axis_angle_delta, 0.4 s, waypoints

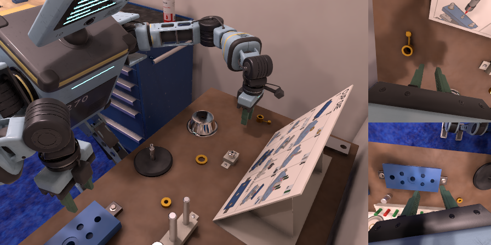R 462 -292 141, 0 0 -100, -29 96 0, 50. L 606 288 36, 0 0 -100, 0 -100 0, 28. Base. Camera 836 -423 638, -44 61 -66, 81 58 0

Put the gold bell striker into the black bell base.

right position: 0.0 0.0 0.0; rotation: 0.34 -0.06 -0.94 0.6
left position: 1.5 3.1 2.2; rotation: -0.92 0.03 0.38 0.2; gripper: 5.0
base: 0.0 0.0 0.0
